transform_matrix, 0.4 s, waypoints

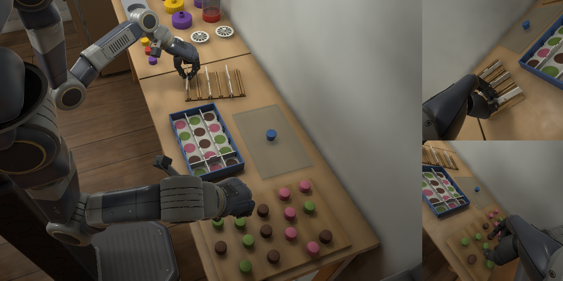R 377 -260 163, 0 0 -100, 92 39 0, 18, tips 15 24 124, 15 70 125, 6 43 74, -10 40 66, -21 39 60. L 427 300 59, 0 0 -100, -98 18 0, 1, tips 15 -38 124, 24 -53 125, 6 -55 125, -10 -40 64, -22 -39 58. Base. Camera 249 -578 852, 18 59 -79, 96 -29 0
right matrix: -0.389 0.921 -0.001 0.377 0.921 0.389 0.001 -0.260 0.002 -0.001 -1.000 0.163; gripper: 0.018; thumb: 0.015 0.024 0.124; index: 0.015 0.070 0.125; middle: 0.006 0.043 0.074; ring: -0.010 0.040 0.066; little: -0.021 0.039 0.060
left matrix: -0.182 -0.983 -0.001 0.427 -0.983 0.182 0.002 0.300 -0.001 0.001 -1.000 0.059; gripper: 0.001; thumb: 0.015 -0.038 0.124; index: 0.024 -0.053 0.125; middle: 0.006 -0.055 0.125; ring: -0.010 -0.040 0.064; little: -0.022 -0.039 0.058
base: 0.000 0.000 0.000

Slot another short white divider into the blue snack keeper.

right matrix: -0.389 0.921 -0.002 0.378 0.921 0.389 0.001 -0.260 0.002 -0.001 -1.000 0.163; thumb: 0.015 0.024 0.125
left matrix: -0.477 -0.879 0.001 0.426 -0.879 0.477 0.002 0.242 -0.002 0.001 -1.000 0.098; gripper: 0.000; thumb: 0.015 -0.040 0.124; index: 0.023 -0.052 0.125; middle: 0.006 -0.054 0.125; little: -0.021 -0.039 0.058
